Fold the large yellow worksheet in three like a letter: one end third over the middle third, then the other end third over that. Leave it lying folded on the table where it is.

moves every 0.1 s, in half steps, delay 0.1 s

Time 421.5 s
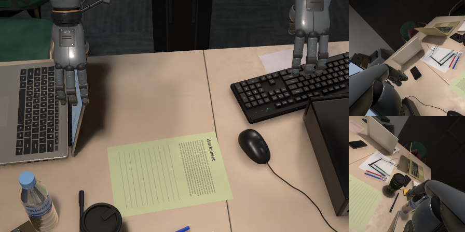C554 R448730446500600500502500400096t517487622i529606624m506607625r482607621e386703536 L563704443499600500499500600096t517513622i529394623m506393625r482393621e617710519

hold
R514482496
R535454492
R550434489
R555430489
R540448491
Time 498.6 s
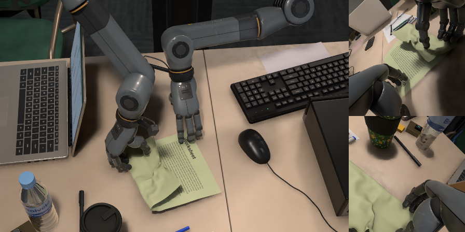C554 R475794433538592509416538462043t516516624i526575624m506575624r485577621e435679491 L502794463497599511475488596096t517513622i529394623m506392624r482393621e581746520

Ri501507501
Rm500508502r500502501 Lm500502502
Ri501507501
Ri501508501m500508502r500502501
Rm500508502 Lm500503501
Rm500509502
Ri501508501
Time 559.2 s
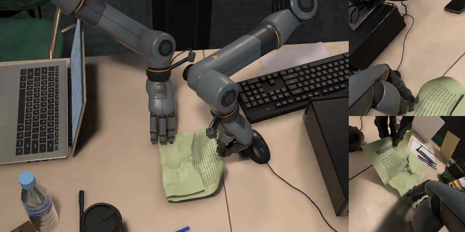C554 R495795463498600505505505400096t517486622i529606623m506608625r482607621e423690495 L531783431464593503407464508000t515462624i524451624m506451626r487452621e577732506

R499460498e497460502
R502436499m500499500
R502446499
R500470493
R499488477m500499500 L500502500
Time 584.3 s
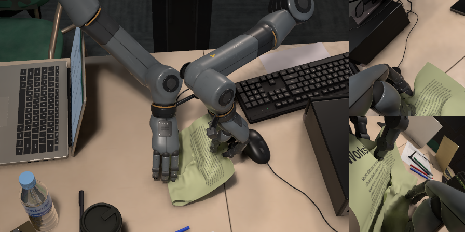C554 R497796433493600498504498400092t516491623i528600625m506600625r483594621e435692491 L527781430463593499407463500015t517469624i525438625m506437624r486437621e574731504

Rt501504501
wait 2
Rr500499500
Rt501503501r500501500
Rt501501500i500501500m500502500r500505500
Rt501499500i500504500m500505500r499510500 Li500499500
R498510504t501497499i501505499m500506500r499510500
Rt501498500
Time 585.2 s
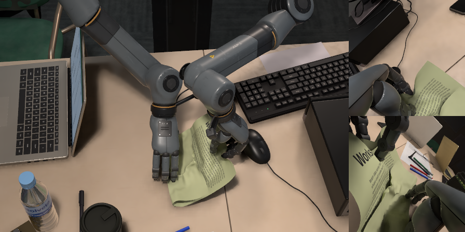C554 R497796433493600498504498400095t516490623i529602624m506601625r483599621e435692491 L527781430463593499407463500015t517469624i525438625m506437624r486437621e574731504

R498508504t502497499i500502499m500504500r500504500
Rm500504500r500502500
Ri500504499m500501500
Rt501498500i500504499
Rt501498499i500504498
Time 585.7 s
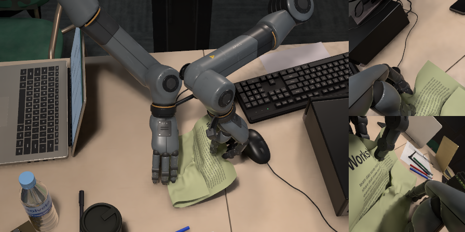C554 R496796433493600498504498400096t517489622i529604624m506608625r482607621e435692491 L527781430463593499407463500016t517469624i525437625m506437624r486437621e574731504

Rt501498499m500499500
hold
hold
Rt501500500m500498500
Rt501502500
Rt502503501
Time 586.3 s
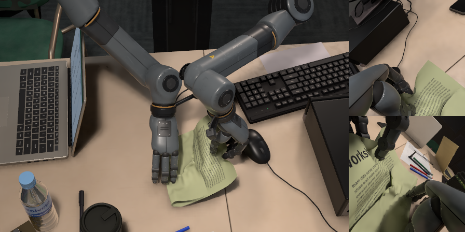C554 R496797433493600498504498400096t517487621i529605624m506607624r482607621e435692491 L527781430463593499407463500016t517469624i525437625m506437624r486437621e574731504

Rt502504502
Rt502505502i500503499
Rt502506502m500499501
Rt502506502
Rt501505501m500500501
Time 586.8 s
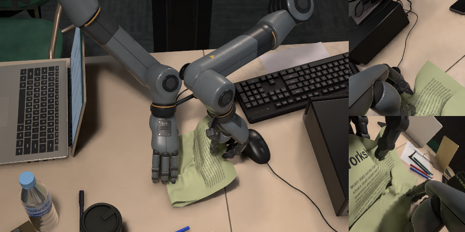C554 R496796433493600498504498400096t518489622i529608623m506607624r482607621e435692491 L527781430463593499407463500016t517469624i525437625m506437624r486437621e574731504

Rt501504500i500498500
Rt501503500i500498501m500499500
hold
hold
hold
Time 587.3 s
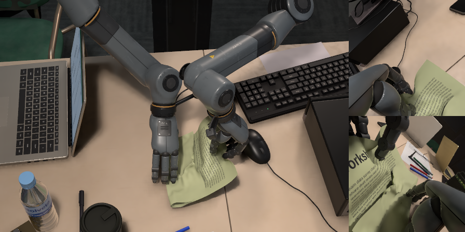C554 R496796433493600498504498400096t518490622i529606623m506607625r482607621e435692491 L527781430463593499407463500016t517469624i525437625m506437624r486437621e574731504

Ri500499500
hold
hold
hold
Rt500502500
Ri500502499
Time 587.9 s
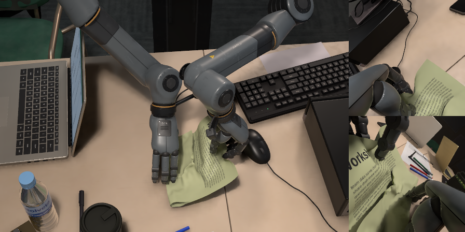C554 R496796433493600498504498400096t518490622i529604624m506606625r482607621e435692491 L527781430463593499407463500016t517469624i525437625m506437624r486437621e574731504

hold
Rt500502501i500503499
hold
hold
Ri500502499m500501500
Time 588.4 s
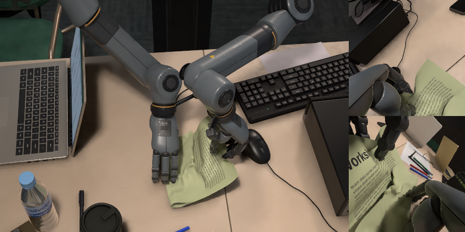C554 R496796433493600498503498400096t517491622i529606624m506606625r482607621e435692491 L527781430463593499407463500016t517469624i525437625m506437624r486437621e574731504

hold
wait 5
Ri500503499
hold
hold
hold
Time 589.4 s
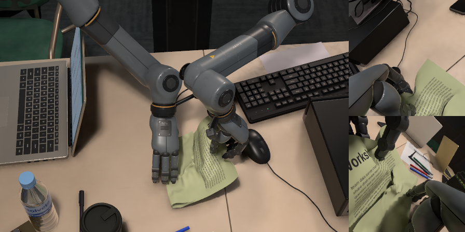C554 R496796433493600498503498400096t517491622i529607623m506607625r482607621e435692491 L527781430463593499407463500016t517469624i525437625m506437624r486437621e574731504

Ri500499500
Rt501501500i500498501
hold
hold
Rt501502500
Rt501501500
hold
hold
Rm500499500
hold
hold
hold
Ri500499501
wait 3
